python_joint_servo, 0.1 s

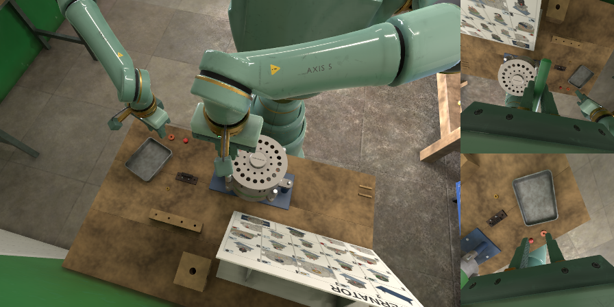R joints 99 69 -122 120 -125 76 -128, 367 -334 891, -1 0 -100, -33 -94 0, 33. L joints 119 -7 -109 69 147 -95 99, 467 -83 1099, 0 1 -100, 1 -100 -1, 14. Torso joints 359. Base. Camera 675 -20 1574, -40 -11 -91, -28 96 0
right.servo_j([1.735, 1.202, -2.136, 2.089, -2.187, 1.328, -2.242])
right.gripper.move(0.033)
left.servo_j([2.069, -0.125, -1.901, 1.212, 2.572, -1.658, 1.728])
left.gripper.move(0.014)
torso.move(0.359)
base.move(0.000, 0.000, 0.000)

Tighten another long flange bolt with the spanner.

left.servo_j([2.076, -0.129, -1.912, 1.208, 2.586, -1.652, 2.204])
left.gripper.move(0.000)
